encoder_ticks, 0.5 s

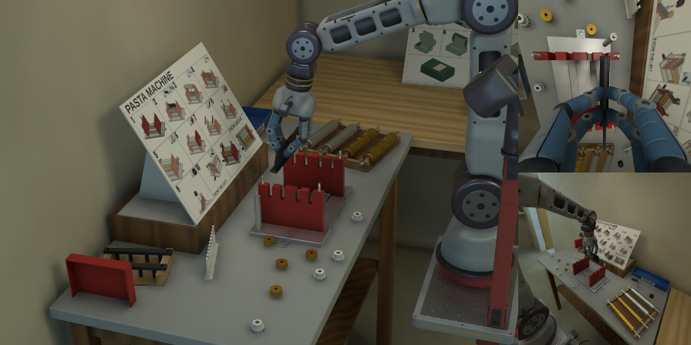R joints -7 -3 114 1 58 6, 747 58 174, 20 4 -98, 98 2 20, 0, tips 18 -6 147, 18 8 147, -18 6 146, -18 -8 146. Torso joints 209. Base. Camera 191 1615 976, 33 -82 -46, -94 -35 -5
1964,2011,3345,2056,2706,2114,0,18,-6,147,18,8,147,-18,6,146,-18,-8,146,209,0,0,2048

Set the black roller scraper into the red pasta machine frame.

1984,2004,3366,2059,2688,2112,0,18,9,140,18,-14,135,-18,-13,137,-18,11,136,209,0,0,2048
